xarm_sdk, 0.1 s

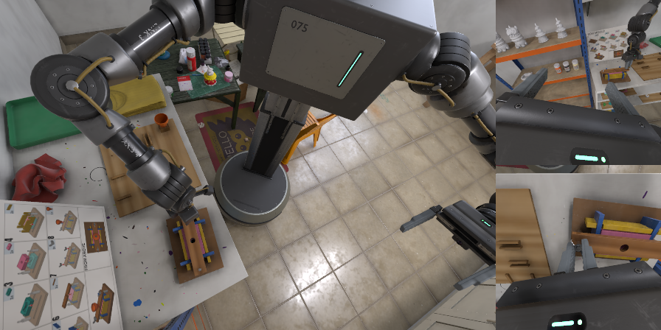R 485 -213 98, 0 0 -100, 54 84 0, 14. L 464 329 452, 65 -71 -28, -75 -53 -39, 110. Camera 625 -62 862, -45 -1 -89, -30 94 14
right.set_servo_cartesian([484.9, -213.4, 98.3, 179.8, -0.2, 147.1])
right.set_gripper_position(110)
left.set_servo_cartesian([463.5, 328.8, 452.0, -125.8, -61.2, -105.3])
left.set_gripper_position(850)

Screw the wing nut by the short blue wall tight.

right.set_servo_cartesian([485.3, -213.4, 98.7, 179.8, -0.2, 139.6])
right.set_gripper_position(54)
left.set_servo_cartesian([463.5, 328.5, 452.1, -125.9, -61.2, -105.3])
